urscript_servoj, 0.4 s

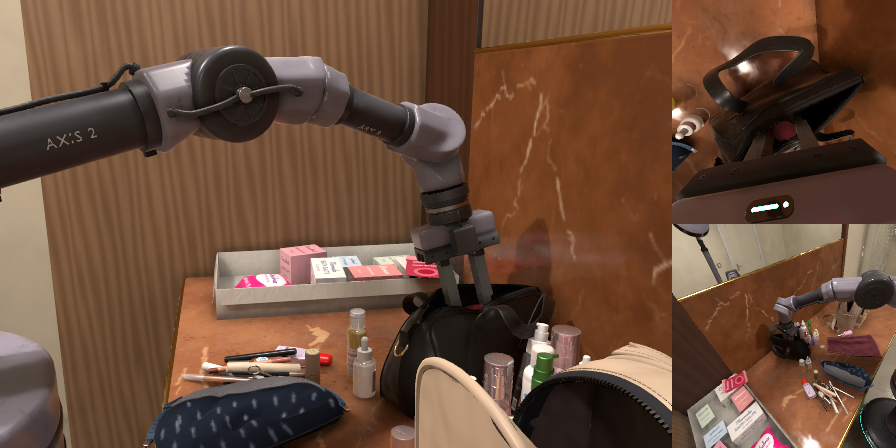R joints -24 69 39 -35 75 98, 679 227 118, 23 -14 -96, 97 2 23, 33. Torso joints 120. Camera 325 -524 443, 19 95 -23, 98 -20 0
servoj([-0.4221, 1.2001, 0.6852, -0.6195, 1.3137, 1.7175])
rq_move(179)
set_torso([0.120])

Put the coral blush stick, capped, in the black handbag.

servoj([-0.4212, 1.1861, 0.7206, -0.6151, 1.2708, 1.8611])
rq_move(200)
